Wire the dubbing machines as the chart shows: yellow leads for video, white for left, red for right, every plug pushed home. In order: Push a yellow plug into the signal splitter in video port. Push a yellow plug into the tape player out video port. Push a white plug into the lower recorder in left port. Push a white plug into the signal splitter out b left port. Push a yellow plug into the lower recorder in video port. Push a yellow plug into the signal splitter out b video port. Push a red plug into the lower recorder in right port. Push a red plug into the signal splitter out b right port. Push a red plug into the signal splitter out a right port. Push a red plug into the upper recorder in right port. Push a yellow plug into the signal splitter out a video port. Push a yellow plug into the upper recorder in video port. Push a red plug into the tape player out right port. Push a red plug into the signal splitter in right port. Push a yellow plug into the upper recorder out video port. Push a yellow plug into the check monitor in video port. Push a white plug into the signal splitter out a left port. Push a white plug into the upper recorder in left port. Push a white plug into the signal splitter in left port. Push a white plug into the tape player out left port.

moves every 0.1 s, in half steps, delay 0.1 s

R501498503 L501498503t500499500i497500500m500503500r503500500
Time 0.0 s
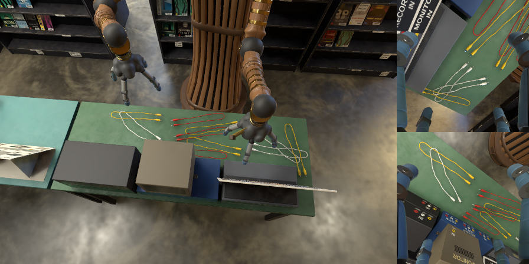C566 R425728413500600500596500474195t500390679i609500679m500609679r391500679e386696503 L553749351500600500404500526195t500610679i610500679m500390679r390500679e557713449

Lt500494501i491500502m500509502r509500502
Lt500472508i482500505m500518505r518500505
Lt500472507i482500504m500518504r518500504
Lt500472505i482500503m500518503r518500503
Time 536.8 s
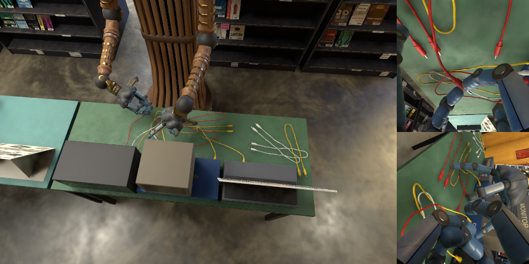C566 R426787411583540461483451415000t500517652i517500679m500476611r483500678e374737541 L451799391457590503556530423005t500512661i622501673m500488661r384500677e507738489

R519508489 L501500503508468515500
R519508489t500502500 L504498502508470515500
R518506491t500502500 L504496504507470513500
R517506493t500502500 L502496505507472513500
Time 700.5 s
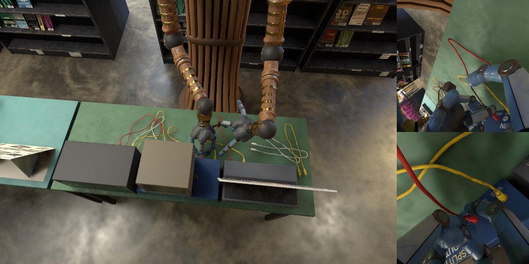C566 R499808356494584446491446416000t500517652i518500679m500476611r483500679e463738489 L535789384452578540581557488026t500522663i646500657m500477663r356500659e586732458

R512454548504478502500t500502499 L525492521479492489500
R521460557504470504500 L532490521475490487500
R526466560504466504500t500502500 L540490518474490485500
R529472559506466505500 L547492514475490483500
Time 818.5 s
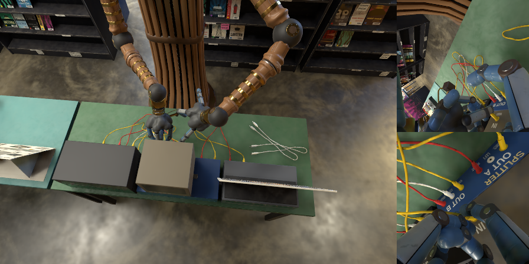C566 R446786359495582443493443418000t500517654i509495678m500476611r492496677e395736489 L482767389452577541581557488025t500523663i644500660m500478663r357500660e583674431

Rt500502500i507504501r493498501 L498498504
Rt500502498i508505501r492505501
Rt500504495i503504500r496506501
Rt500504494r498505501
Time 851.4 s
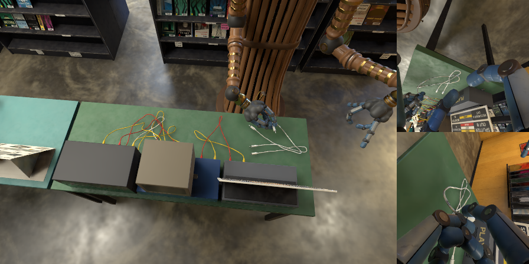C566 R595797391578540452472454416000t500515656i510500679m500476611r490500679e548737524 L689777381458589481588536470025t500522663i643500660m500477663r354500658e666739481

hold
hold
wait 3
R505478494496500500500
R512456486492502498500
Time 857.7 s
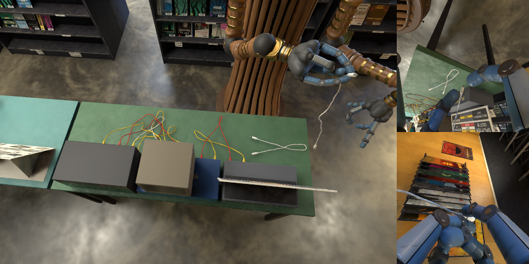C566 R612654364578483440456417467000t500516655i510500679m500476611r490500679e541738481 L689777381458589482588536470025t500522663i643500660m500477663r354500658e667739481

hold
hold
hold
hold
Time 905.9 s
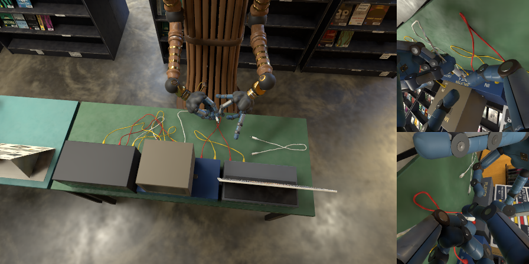C566 R518791403581540456478452415000t500516652i511500679m500476611r490500678e463737535 L529784397432567469568573509025t500523663i644500660m500477663r356500660e575737524

R501460503e503462499 L499460502e500462500
R501450503e502458501 L499450502e500458500
R499448502e499458502 L499448502e500458500
R499454502e500460500 L499454502e500460500
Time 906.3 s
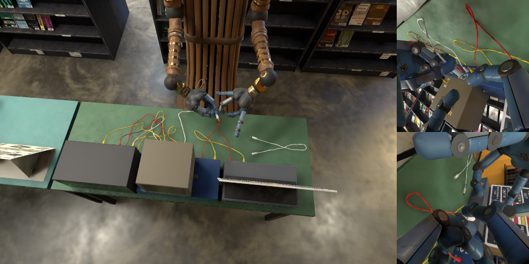C566 R518783403580540456478452415000t500517652i511500679m500476611r490500678e464729535 L529776397432567469568573508025t500523663i644500660m500477663r356500660e574730524

R501462503e500460500 L499460502e500460500
R501460503e498460499 L500458500e500460500
R499458502e498460499 L502460501e500460500
R499466502e499460497 L501466503e500460500
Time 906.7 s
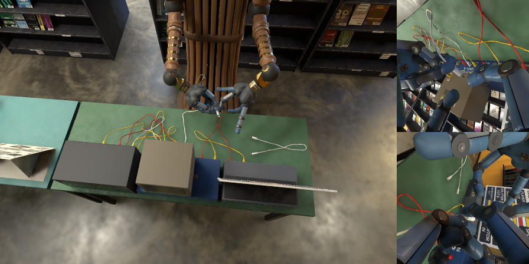C566 R518774403580540456478452415000t500517652i511500679m500475611r490500678e464720535 L529766397432567469568573509025t500523663i644500660m500477663r356500660e574721524

R499480502e500468496 L499480502e500468500
hold
hold
hold
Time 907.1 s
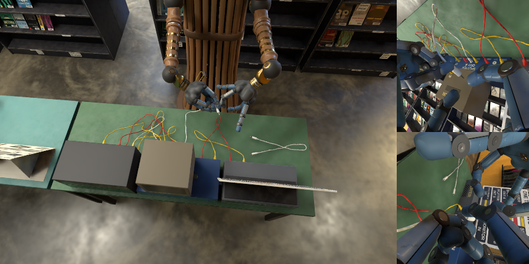C566 R518769403580540456478452415000t500516653i511500679m500476611r490500678e464714535 L529762397432567469568573509025t500523663i644500660m500477663r356500660e574714523

hold
hold
B500497500
B500490500
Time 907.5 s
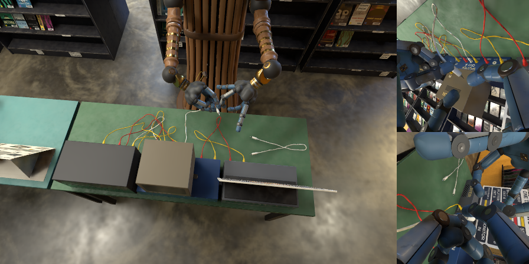C566 R518769403580540456478452415000t500517652i511500679m500476611r490500678e464714535 L529762397432567469568573509025t500523663i644500660m500477663r356500660e574715524

B500479500
B499467500
B499457500
B499450500
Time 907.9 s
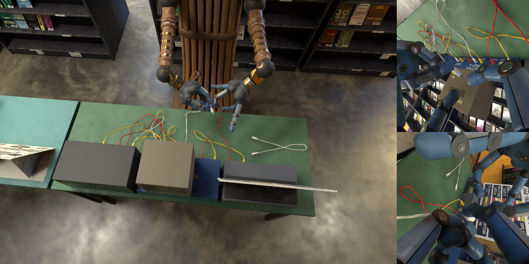C566 R508769404580541456478452415000t500517652i511500679m500476611r490500678e455714536 L519762398432566469568573509025t500523663i644500660m500477663r356500660e566715524

L496498504 B499444500
B499441500
B500440500
B500440500
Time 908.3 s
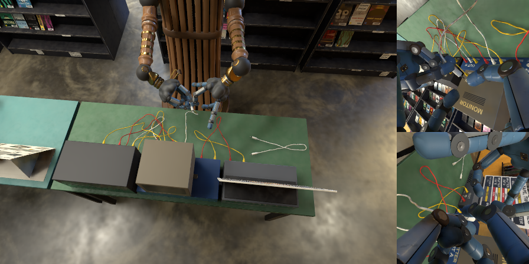C566 R482769407580540456478452415000t500516653i511500679m500476611r490500678e431714538 L493762401432567469568573508025t500523663i644500660m500477663r356500660e542715527

B499443500
B499448500
B499455500
B499464500
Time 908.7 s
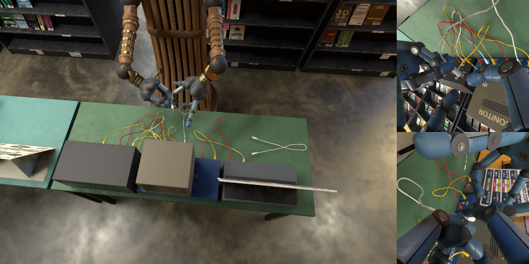C566 R457769410581540456478452415000t500516652i511500679m500476611r490500678e406714541 L469762404433567469568573509025t500523663i644500660m500477663r356500660e517715530

B500474500
B500485500
hold
hold
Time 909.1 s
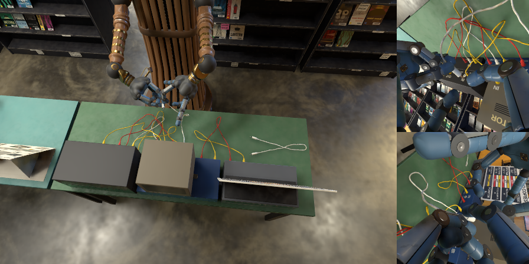C566 R447769411581540456477453415000t500517652i511500679m500476611r490500678e394714542 L459762405433567469568573509025t500523663i644500660m500477663r356500660e505715531

hold
hold
hold
hold
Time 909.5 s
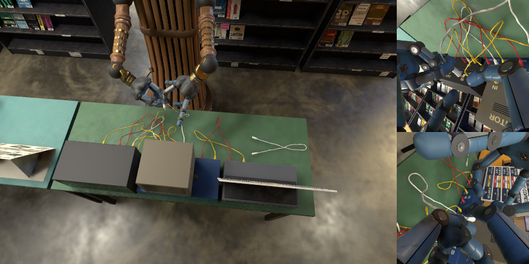C566 R449769411580540456478452415000t500517652i511500679m500475611r490500678e394714542 L460762405432567469568573509025t500523663i644500660m500477663r356500660e505715531

R492498498500504509500 L497496501504504497500
R489498495500508518500 L497496501506510496500
R487498491500512522500 L498496499509514496500
R482498487500514527500 L496496498511516496500
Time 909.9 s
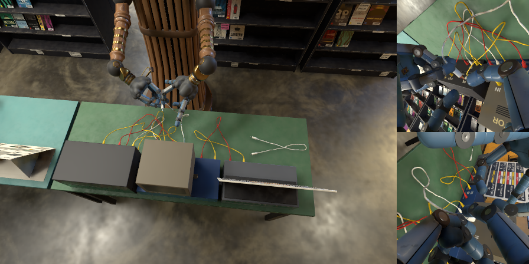C566 R446769410575547453478451416000t500516653i511500679m500476611r490500678e394714544 L459762405432569474570571508025t500523663i644500660m500477663r357500660e505715529

R475498483499514529500 L493494496512516495500
R470498480499514529500 L488496496513518493500
R469500478501516530500 L484496496512518495500
R466502474501516530500 L484496496512518495500
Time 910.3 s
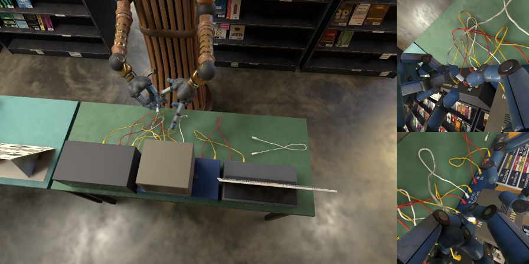C566 R440770405558561446481446418000t500517652i511500679m500476611r490500678e396713546 L458761404433573489573568505025t500523663i644500660m500477663r357500660e505717518

R466502474499514529500 L485496495513518493500
R466504474499514529500 L485498495513518493500
R462504474501516530500 L483500494512518495500
R456504471501516530500e489506477 L479502489512518495500
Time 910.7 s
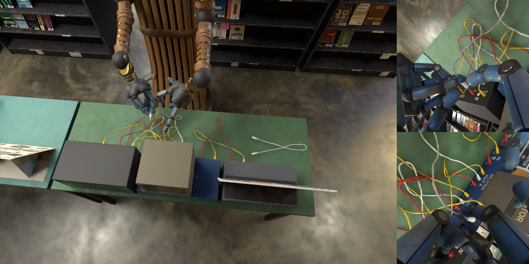C566 R432771398537571441484442420000t500517652i511500679m500476611r490500678e397713544 L454761404435576505576565501025t500523663i644500660m500477663r357500660e504718506

R451512469499514529500 L476502486513518493500
R445520462499514529500 L472504484513518493500
R440526459501516530500 L470508485512518495500
R438528458501514530500 L468508484510518494500
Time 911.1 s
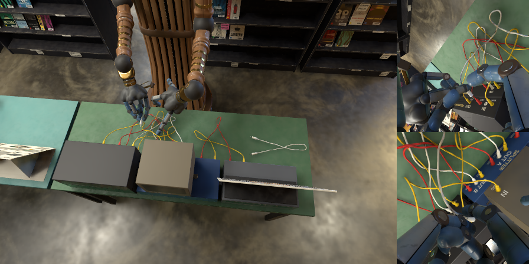C566 R420775390514577438488439422000t500516653i511500679m500476611r490500678e395715538 L449762401440578521579562496025t500523663i644500660m500477663r357500660e502717491

R442532455500512527500 L464508482510516494500
R446532451501510521500 L464508482510516494500
R452532449501508512500 L468508484509514496500
R461530449 L471508486507512495500
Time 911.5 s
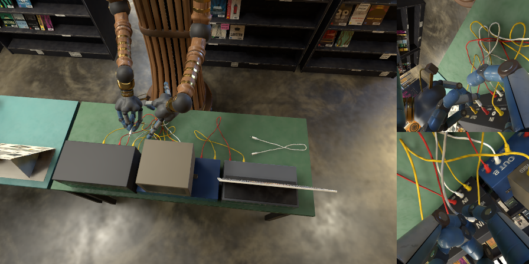C566 R406782379495578438493438422000t500517652i511500679m500476611r490500678e393717527 L441765397447578535580559491025t500523663i644500660m500477663r357500660e499714477

R474520453 L477506488506508496500
R488508461 L482504491504506497500
R497502479 L491500496501504498500
hold
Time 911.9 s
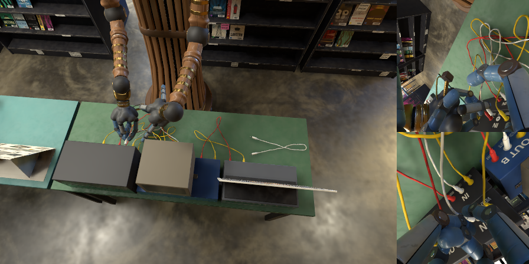C566 R402787368494578438492438422000t500517652i511500679m500476611r490500678e389717515 L437767394452577542581557488025t500523663i644500660m500477663r357500660e496710467

hold
hold
hold
R501500498504498500500
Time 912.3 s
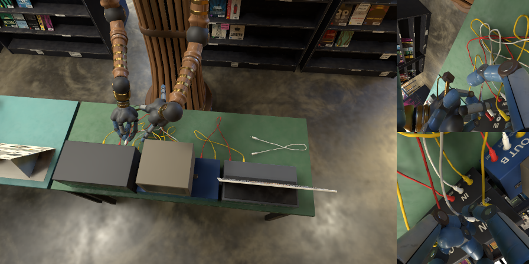C566 R402786369494578438492438422000t500517652i511500679m500475611r490500678e388717515 L437766394452577541581557488025t500523663i644500660m500477663r357500660e496710467

R504498497509496500500
R504498500512496499500
R504498502510498498500
R502498501505498498500
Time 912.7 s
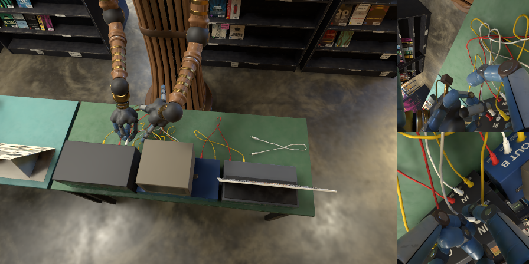C566 R402787368496582443494443418000t500516653i511500679m500476611r490500678e387717511 L437766394452577541581557488025t500523663i644500660m500477663r357500660e496710467

hold
hold
hold
R498496499
R497496496
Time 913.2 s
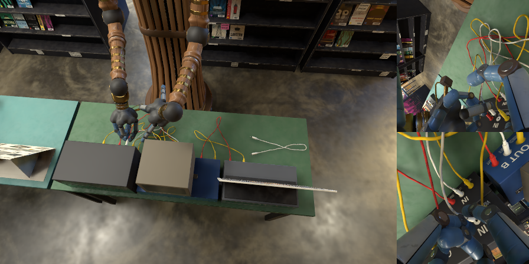C566 R403787368497583444494444417000t500517652i511500679m500476611r490500678e387717510 L437766394452577541581557488025t500523663i644500660m500477663r357500660e496710467

R498498495
R498500495
R498498495
R498498495
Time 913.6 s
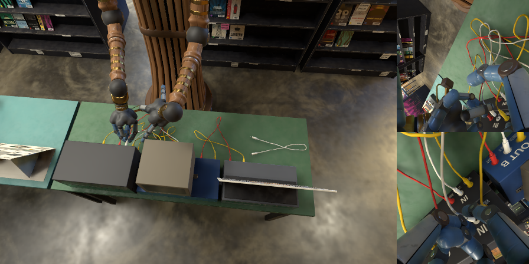C566 R402787367497583444494444417000t500517652i511500679m500476611r490500678e386717508 L437766394452577541581557488025t500523663i644500660m500477663r357500660e496710467

R500498496
R500496496
hold
hold
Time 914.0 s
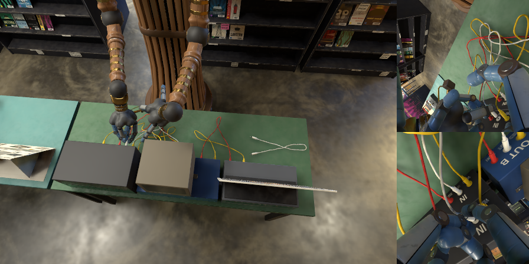C566 R402786365497583444494444417000t500516653i511499679m500476611r490499678e386717507 L437766394452577541581557488025t500523663i644500660m500477663r357500660e496710467

hold
R499498497
R499498493
R498498490
R498498490
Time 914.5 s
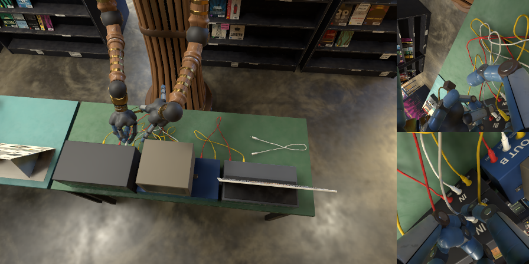C566 R402786365497583444494444417000t500517652i511499679m500476611r490498678e386717506 L437766394452577541581557488025t500523663i644500660m500477663r357500660e496710467

R498496490
R496494489
R497494487
R497496487 L499500502
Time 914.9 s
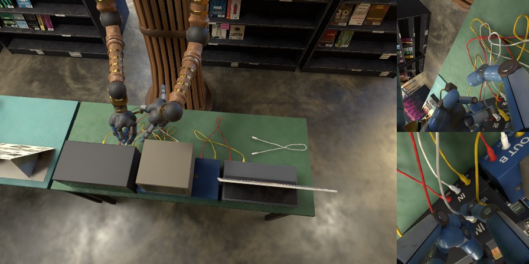C566 R402786363497583445494444417000t500517652i511497679m500476611r491496678e385717505 L437766394452577541581557488025t500523663i644500660m500477663r357500660e496710467

R496494485
R496494485
R496494485
R496496485
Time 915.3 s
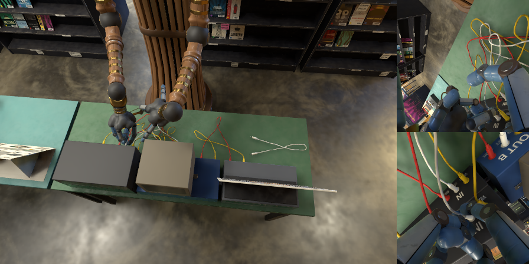C566 R402786362497583445494445417000t500517653i511495679m500475611r491495678e385717503 L437766394452577541581557488025t500523663i644500660m500477663r357500660e496710466

hold
R496494489
hold
hold
R497498496
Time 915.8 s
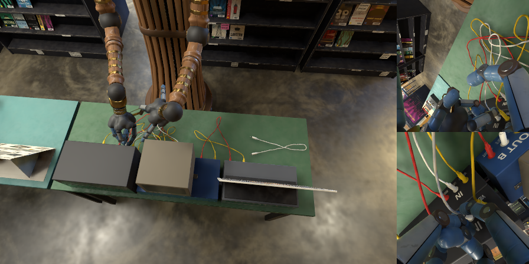C566 R402786361497583445494445417000t500517652i511494679m500476611r491493677e384716502 L437766394452577541581557488025t500523663i644500660m500477663r357500660e496710466

R498500504
R500502509
R502504514
R503504517
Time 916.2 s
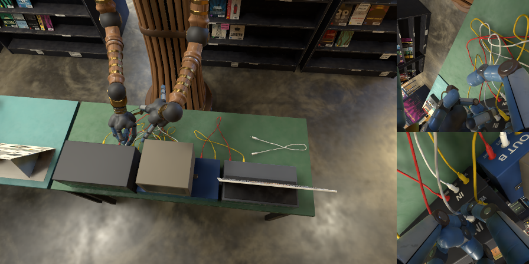C566 R402786362497583445494444417000t500517652i511498679m500476611r491497677e385717504 L437766394452577541581557488025t500523663i644500660m500477663r357500660e496710466

R501504516
hold
R502500510
hold
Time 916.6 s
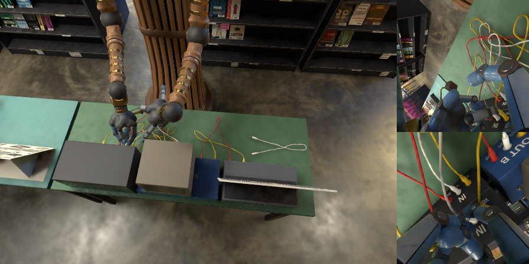C566 R402787364497583444494444417000t500517653i511503679m500475611r491503678e386717506 L437767394452577541581557488025t500523663i644500660m500477663r357500660e496710467

hold
Ri507500501r493500501
Rt500503496
Ri507500501r493500501
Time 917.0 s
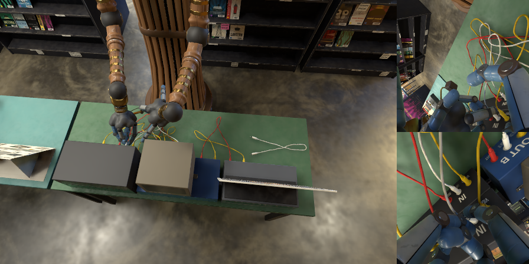C566 R402787364497583444494444417000t500516653i512504679m500476611r491503677e386717506 L437766394452577541581557488025t500523663i644500660m500477663r357500660e496710467

Rt500503497i505499500r493499501
Ri501498500r495498501
Ri500497500r497497501
Rt500502499
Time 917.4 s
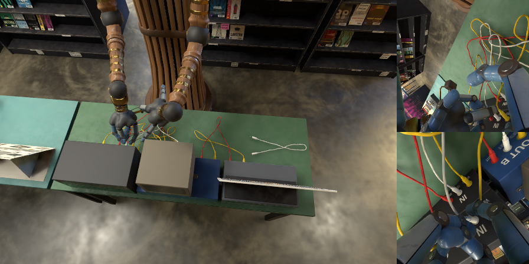C566 R402787365497583444494444417000t500517651i517503679m500476611r485503677e386717506 L437766394452577541581557488025t500523663i644500660m500477663r357500660e496710467

Ri500498500
Rt500502499r498498501
Rt500502499
Rt500502500
Rt500502500
R499496506t500502500
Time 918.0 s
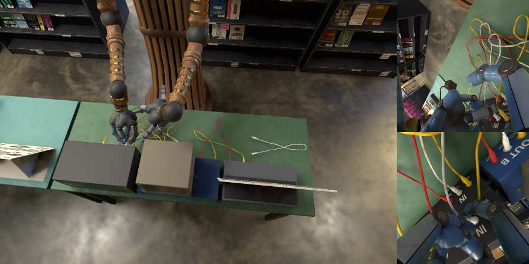C566 R402787365497583444494444417000t500516654i517501679m500475611r484502678e386717506 L437766394452577541581557488025t500523663i644500660m500477663r357500660e496710467

R501476521499500497500t500503498
R503454539499498493500t500504495 L501498503498502499500
R501440561500494487500 L502498505493508496500
R495440578498490481500t500504494 L500496509487514494500
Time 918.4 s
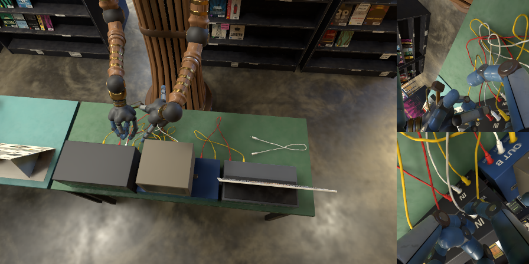C566 R402781371501583444493444417000t500516654i517500679m500476611r483501678e387717512 L437767394453578541581557486025t500523663i644500660m500477663r357500660e496710467

R492444588497488479500 L501498512480520490500
R491450589498488477500 L504498511477524488500
R489454589499488475500 L502500510477524488500
R488458586497488474500t500502498 L501502507478524487500
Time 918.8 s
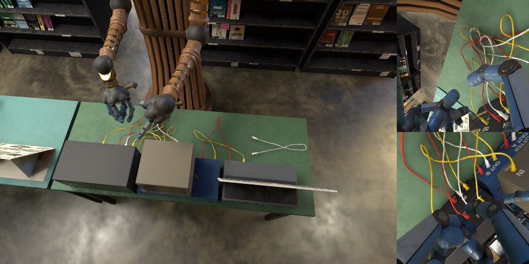C566 R401769390519581444491445417000t500517652i517500679m500476611r483500678e394716531 L438766396465587535581547465025t500523663i644500660m500477663r357500660e496711469

R490462578498486472500t500502499e502490555 L503500508478524487500
R491464572499484470500 L504500506477524488500
R488466568498484468500t500502499e492494530 L504502506479526489500
R487466565498484468500t500502499e484494528 L502502505482528491500
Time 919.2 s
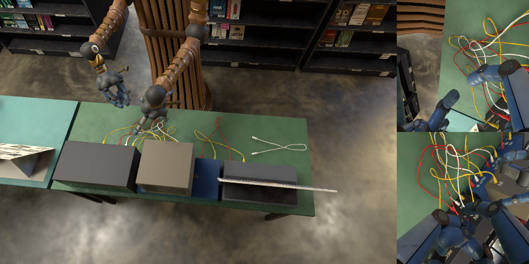C566 R400760407541574446488446417000t500517653i517500679m500476611r483500678e396713545 L439767396479595525576532443025t500523663i644500660m500477663r357500660e495713473

R487468565498482468500t500502500 L501502503487530496500
R487472567498482468500t500502500 L502504501489534499500
R485474566498484468500t500502498 L504506500489534499500
R487476563498484468500t500504495 L506506501490534497500
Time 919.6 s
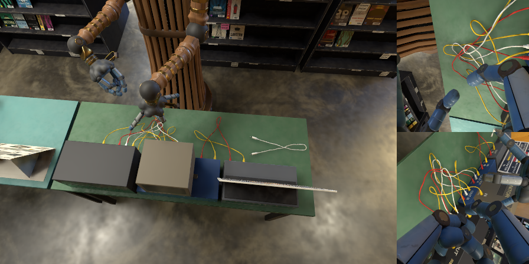C566 R397753421563560451485448416000t500515656i517500679m500476611r483500678e395712551 L439768396487597519560523424025t500523663i644500660m500477663r357500660e495713475

R489480557497484470500t500504494 L507508504490534497500
R489484548498486472500t500504495e481504497 L505510503490534497500
R491488540498488477500e470502501 L504512502489534499500
R492492530499490484500 L503514499489534499500
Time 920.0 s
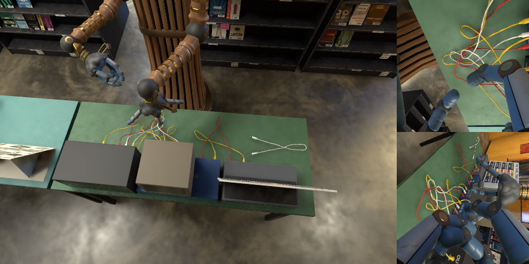C566 R395749433579545458483450415000t500517652i517500679m500476611r483500678e394712552 L441771396493599514538516409025t500523663i644500660m500477663r357500660e495713476

R496496516500494491500 L505514498489534499500
R502498505500498496500 L506516496490534497500
Rt500502498 L506516496490532497500
Rt500502499 L508516497489532499500
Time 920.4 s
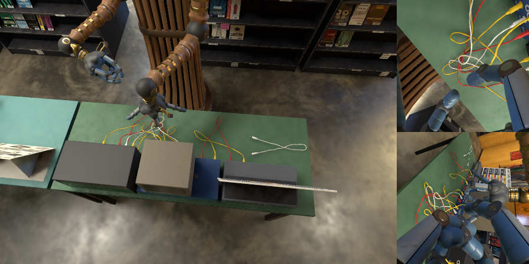C566 R394748436583540460482451415000t500517652i517500679m500476611r483500678e392712552 L441774395498600508512509401025t500523663i644500660m500477663r357500660e496714478

L507516499489532499500
Rt500502499 L504514500491528500500
Rt500502500 L504510497492522498500
Rt500502500 L504508497494516499500
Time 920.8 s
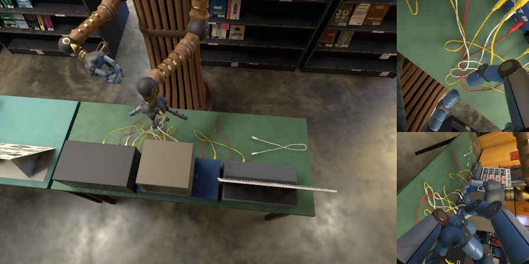C566 R395748436583540460483451415000t500516654i517500679m500475611r483500678e392712552 L443778394500600502490502401025t500523663i644500660m500477663r357500660e496715482

Rt500502498 L503506499497508501500
Rt500504495
Rt500504494 L501498503498500499500
Rt500504495
